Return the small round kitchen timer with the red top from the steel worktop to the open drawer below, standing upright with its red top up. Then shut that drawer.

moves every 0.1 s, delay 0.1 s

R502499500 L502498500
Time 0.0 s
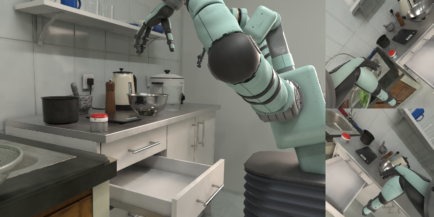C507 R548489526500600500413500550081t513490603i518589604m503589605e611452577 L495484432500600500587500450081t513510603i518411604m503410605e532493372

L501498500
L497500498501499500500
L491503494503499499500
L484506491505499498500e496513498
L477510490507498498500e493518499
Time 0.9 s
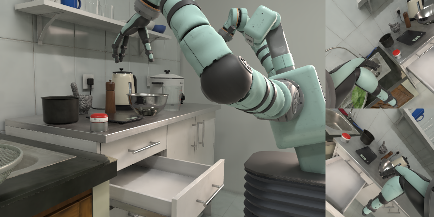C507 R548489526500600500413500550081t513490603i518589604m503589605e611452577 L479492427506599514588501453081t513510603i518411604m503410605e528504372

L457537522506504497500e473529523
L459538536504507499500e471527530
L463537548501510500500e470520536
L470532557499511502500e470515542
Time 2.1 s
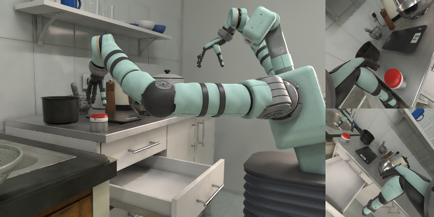C507 R548489527500600500413500550081t513490603i518589604m503589605e611452577 L444525482504600502563499422081t513510603i518411604m503410605e499515414

hold
hold
hold
hold
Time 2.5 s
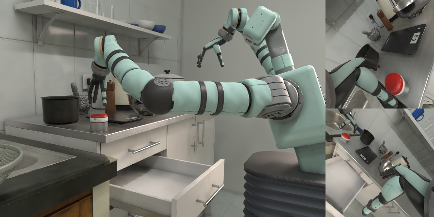C507 R548489526500600500413500550081t513490603i518589604m503589605e611452577 L443525485500600500561500420081t513510603i518411604m503410605e499514417

hold
hold
L502497500
L503496500
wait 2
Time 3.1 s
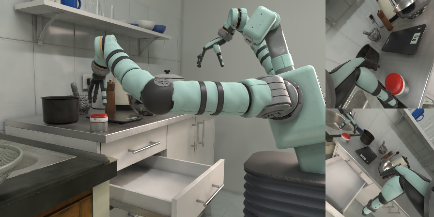C507 R548489527500600500413500550081t513490603i518589604m503589605e611452577 L444525485500600500561500421081t513510603i518411604m503410605e499514416

L502506501t500499500i500501500m500502500
L502516501t500497501i500502501m500501500
L501523501t500485504i500509503m500506501
L501526501t500496501i500503501m500501500
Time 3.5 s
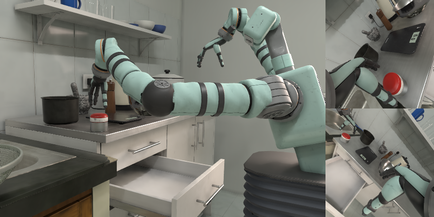C507 R548489527500600500413500550081t513490603i518589604m503589605e611452577 L444529485500600500561500420081t513509604i518412605m503412605e499516415

L501521501t500499500m500502500
L502514500500500501500t500505498
L502507500t500504499
Lt500502500m500501500
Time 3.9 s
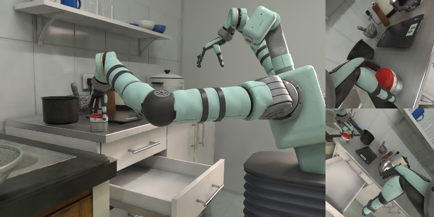C507 R548489526500600500413500550081t513490603i518589604m503589605e611452577 L444538486500600500561500421078t513505605i518416606m503414605e500521413

hold
Lt500496500i500502500m500502500
Lt500495500i500504500m500505500
Lt500495500
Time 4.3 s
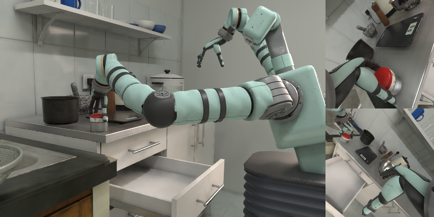C507 R548489526500600500413500550081t513490603i518589604m503589605e611452577 L444539486500600500561500421078t513506605i518416606m503415605e500522413

Lt500496500i500503500m500505500
Lt500495500i500504500m500505500
Lt500495500m500505500
Lt500495500i500503500m500505500
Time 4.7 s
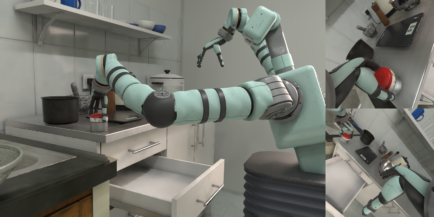C507 R548489526500600500413500550081t513490603i518589604m503589605e611452577 L444539486500600500561500421067t513500605i518421606m504421605e500522413

Lt500495500i500503500m500505500
Lt500495500i500503500m500505500
Lt500501500i500503500m500500499
Lt500494500m500502500
Lt501480498i500511500m500507499
Lt502466494i499519499m500511499
Lt502464492i499522498m500513498
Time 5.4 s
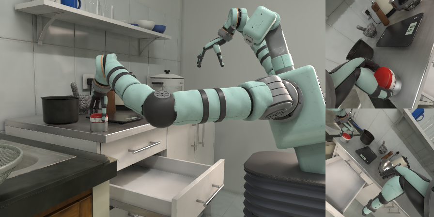C507 R548489526500600500413500550081t513490603i518589604m503589605e611452577 L444539486500600500561500421056t513494604i518425606m503426605e500522413

Lt502464491i499525497m500515497
hold
hold
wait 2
L502486500
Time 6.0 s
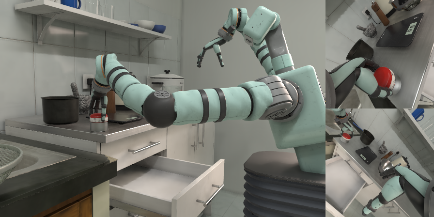C507 R548489526500600500413500550081t513490603i518589604m503589605e611452577 L444539486500600500561500421054t513492604i518425606m503426605e500522413

L503473501
L510466503
L519465506
L533474512500501500500
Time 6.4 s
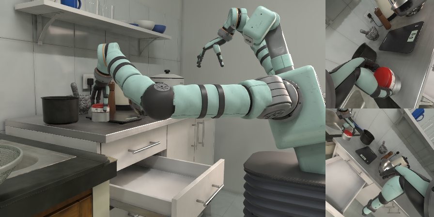C507 R548489526500600500413500550081t513490603i518589604m503589605e611452577 L446529487500600500561500421054t513492604i518425606m502426605e499517414

L544486516500502500500
L550493517500503500500
L552497519500503499500
L552498519500503499500
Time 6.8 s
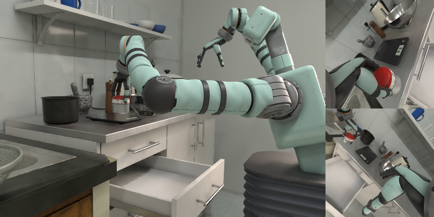C507 R548489526500600500413500550081t513490603i518589604m503589605e611452577 L465524494499600500558501419054t513492604i518425606m502426605e500513412

L553499519500503499500
L553503518500503499500
L551508518500503499500
L546518517500503499500
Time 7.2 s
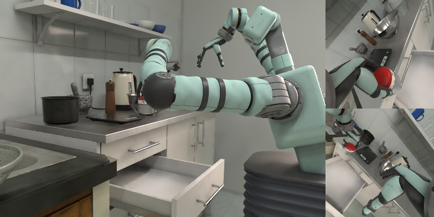C507 R548489527500600500413500550081t513490603i518589604m503589605e611452577 L488525502499600500555500417054t513492604i518425606m502426605e500511414

L541529514500503499500e497518514
L531539510500503499500
L521545507500503499500
L513549504500503500500
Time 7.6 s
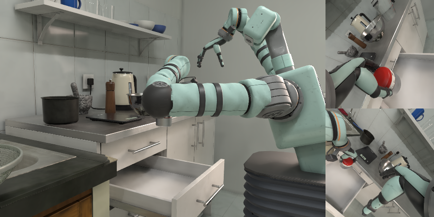C507 R548489527500600500413500550081t513490603i518589604m503589605e611452577 L503540508500600500552500414054t513492604i518425606m502426605e498517419

L507551502500503500500m502515498
L504552500500503500500
L502552499501503500500
L501552499500503500500e514541493
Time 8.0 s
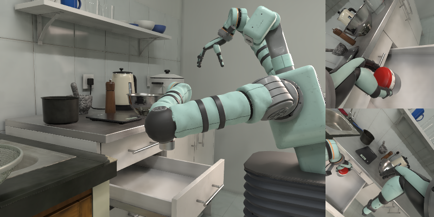C507 R548489527500600500413500550081t513490603i518589604m503589605e611452577 L505564509500600500548500412054t513493604i518425606m503426605e501532418

L501552499500503500500e515538494
L501548500e515532495
L500544500500501500500
L500541499500501501500
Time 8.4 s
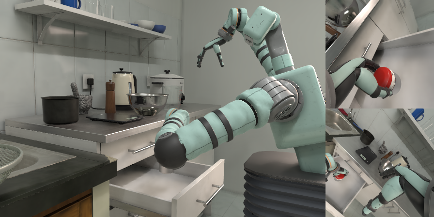C507 R548489527500600500413500550081t513490603i518589604m503589605e611452577 L506587509501600500545499411054t513493604i518425606m503426605e507548415

L501537499
L501530499
L500522500
L501511500
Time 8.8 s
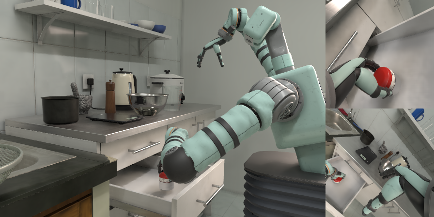C507 R548489527500600500413500550081t513490603i518589604m503589605e611452577 L506603509500600500544500410054t513493604i518425606m503426605e513557414

hold
hold
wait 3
L500498500
L499498500
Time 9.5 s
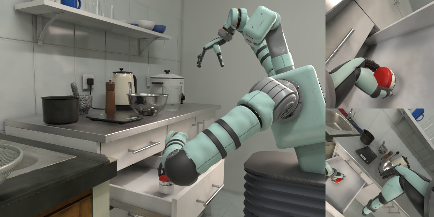C507 R548489527500600500413500550081t513490603i518589604m503589605e611452577 L506605509500600500544500410054t513493604i518425606m503426605e514559414

hold
hold
hold
L501499500
L501500500
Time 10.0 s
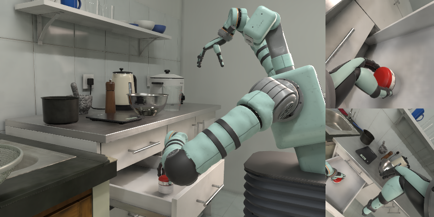C507 R548489527500600500413500550081t513490603i518589604m503589605e611452577 L505605509500600500544500410054t513493604i518425606m503426605e514559414

L501502500
L501503500
L501502499
L501503499
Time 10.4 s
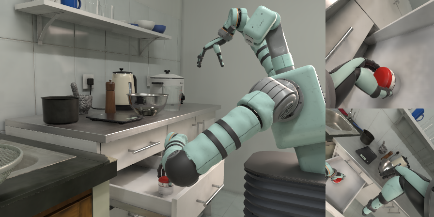C507 R548489527500600500413500550081t513490603i518589604m503589605e611452577 L505606509500600500544500410054t513493604i518426606m503426605e514559414

L501498500
hold
hold
hold
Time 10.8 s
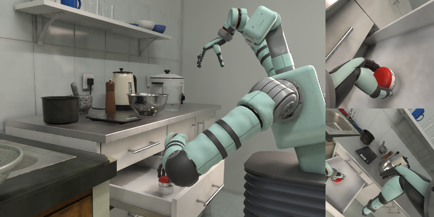C507 R548489527500600500413500550081t513490603i518589604m503589605e610452577 L505606509500600500544500410054t513493604i519426606m503426605e514559414

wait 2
Lt501481498i498513499m501508499
L501498499t500499500i500500501m500501500
Lt500501500i500499500m500499500
Lt500501500i500498500m500498500
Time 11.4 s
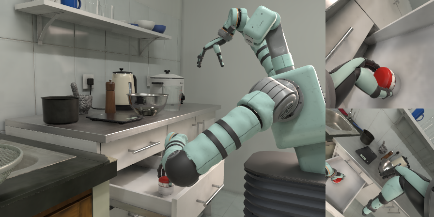C507 R548489527500600500413500550081t513490603i518589604m503589605e611452577 L505606509500600500544500410057t512494604i518424606m503426605e514559414

L501498500t500501500i500498500m500498500
Lt500502500i500498500m500497500
Lt500510499i500492500m500492500
Lt500513499i500489498m500487500
Lm500490500
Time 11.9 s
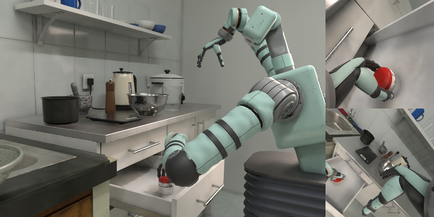C507 R548489527500600500413500550081t513490603i518589604m503589605e611452577 L505606509500600500544500410070t512500604i519417606m503419605e514559414

Lt500505500i499497499m500496500
Li499499500m500501500
L501492500i499500500
L501480500
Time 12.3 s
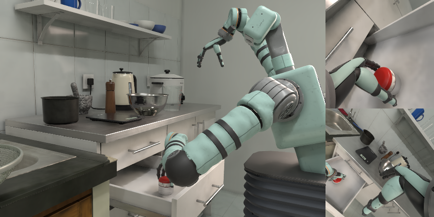C507 R548489527500600500413500550081t513490603i518589604m503589605e611452577 L505606509500600500544500410081t512509604i518413605m503413605e514559414

L502468500t501499500i500501500
L503457500
L511456502500502500500t500493501i500504500m500505500
L524464504500504500500t500488501i500509500m500510500
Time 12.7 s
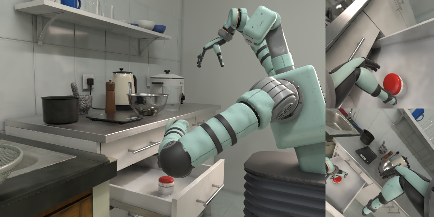C507 R548489527500600500413500550081t513490603i518589604m503589605e611452577 L506591509499600500544500410081t513507604i518415605m503414606e510554414

L536476506500507499500t500487500i500512500m500511500
L546488508499511500500t500489500i500511500m500511500
L552496509500513500500t500491500i500511500m500512500
L553499509500513500500t500488500i500512500m500512500
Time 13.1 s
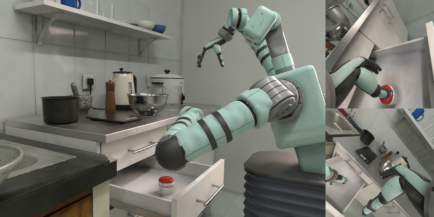C507 R548489527500600500413500550081t513490603i518589604m503589605e611452577 L523583512499600500532500405054t513493605i517428605m503426606e508551420

L553500509500513500500t500488500i500512500m500512500
L553500509500514500500t500490500i500512500m500513500
L554500508500514500500t500490500i500511500m500512500
L554500508500513499500t500494500i500506500m500506500
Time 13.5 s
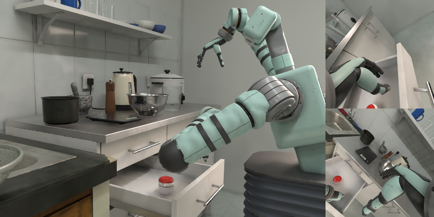C507 R548489527500600500413500550081t513490603i518589604m503589605e610452577 L547583517498600500511500401027t513481605i517442606m503441606e510557431

L549503508500513499500t500495500i500504500m500504500
L541510507500512500500t500499499m500502499
L530520504500511500500t500494498i500505499m500504499
L515529502500510500500t500498500i500501500m500501500
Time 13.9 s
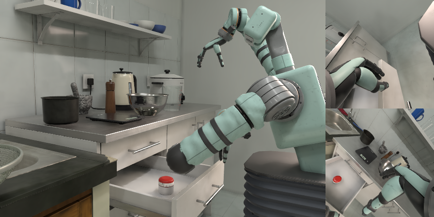C507 R548489527500600500413500550081t513490603i518589604m503589605e610452577 L566587520498600500492500400016t513476605i517447606m503447605e515563445

L502528502500508499500
L492520505501504499500
L487510507501502500500
L485503509
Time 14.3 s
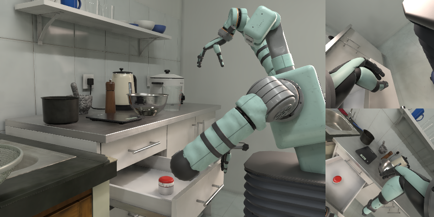C507 R548489527500600500413500550081t513490603i518589604m503589605e610452577 L566598522499600501483501402013t513474605i517448606m503448605e518567442

L480501511501498502500
L474500514504494504500m500498500
L468500518507491507500
L463499520509489509500
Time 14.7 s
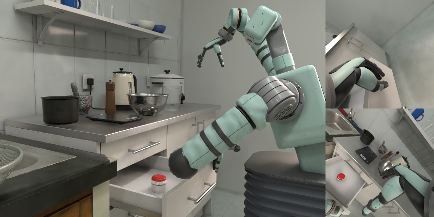C507 R549489527500600500413500550081t513490603i518589604m503589605e610452577 L557599528494600505486504401013t513474605i517448606m504448605e517565441

L461499521510489510500m499498500
L460498522511488511500
L460499522511488511500e504504502
L460499522511489511500e504503504
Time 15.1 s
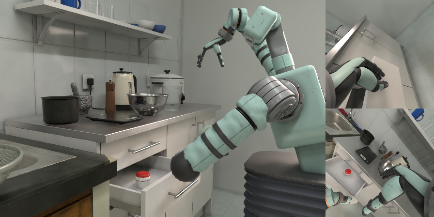C507 R548489527500600500413500550081t513490603i518589604m503589605e610452577 L539599538477596517501518402013t513474605i517448606m504448605e518567440

L461499522511489511500m499498501e506505506
L462499522511489511500e507506508
L464499521510489510500e508505510
L467499519510490509500m499497501e508504511
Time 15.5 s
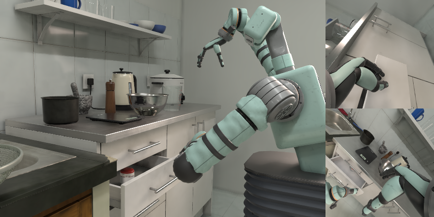C507 R548489527500600500413500550081t513490603i518589604m503589605e610452577 L522599548458587526512534407013t513474605i517448606m504449605e520569443

L471499517507493507500
L474498515504496504500
L477497512
L481498510
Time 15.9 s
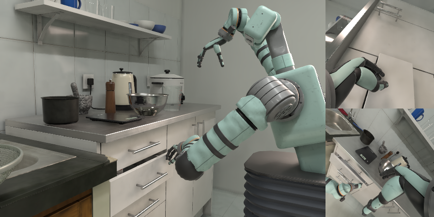C507 R549489527500600500413500550081t513490603i518589604m503589605e610452577 L509599555449581529517543411013t513474605i517448606m503449605e522569448

L484498509m499497502
L487498507m499496502
L492498504
L498498501m500499500
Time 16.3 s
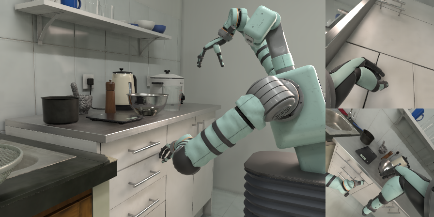C507 R548489527500600500413500550081t513490603i518589604m503589605e611452577 L502599559449581529517543411015t513474605i517448606m503446606e520566452

Lm501502499
Lm501502499
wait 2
L501499500
hold
L501499499
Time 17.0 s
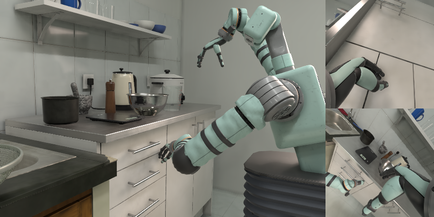C507 R548489527500600500413500550081t513490603i518589604m503589605e611452577 L501599559449581529517543411014t513474605i517448606m504447606e520566452

hold
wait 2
L508497495
L517495490t500502500i500498500m500498500e501505493
L526491484t500507500i500492500m500493500e503508489
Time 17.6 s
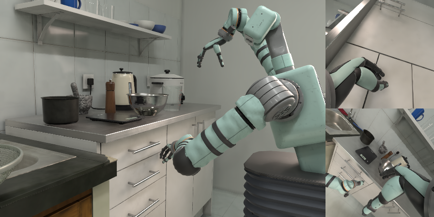C507 R548489527500600500413500550081t513490603i518589604m503589605e611452577 L504599558449581529517543411014t513474605i517448606m504447605e521566451

L533487480t500513500i500487500m500487500e506511486
L535483479t500517500i500483500m500485500e508511487
L533481481t500519500i500482500m500483500e509511490
L526483485t500519500i500482500m500482500e508508494
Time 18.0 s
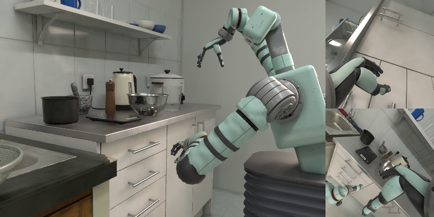C507 R548489527500600500413500550081t513490603i518589604m503589605e611452577 L518593550449581529517543411041t513487605i517434606m503434606e523571445

L518487490t500518499i500484500m500481500
L509492495t500514498i500489499m500484499
L503496498i500492498
Lt500504499
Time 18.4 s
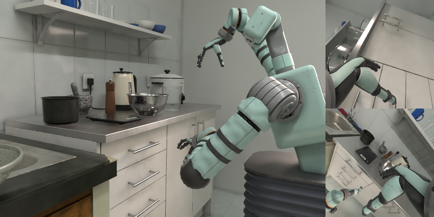C507 R548489527500600500413500550081t513490603i518589604m503589605e610452577 L524589546449581529517543411081t512508604i518415605m503413605e526574443

Lm500499500
hold
hold
hold
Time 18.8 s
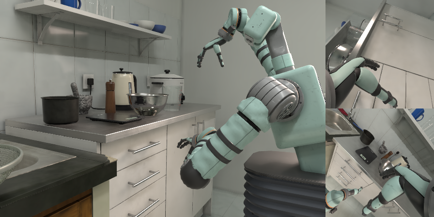C507 R548489527500600500413500550081t513490603i518589604m503589605e610452577 L524589546449581529517543411081t512510603i518411604m503410605e526574443

hold
hold
hold
hold
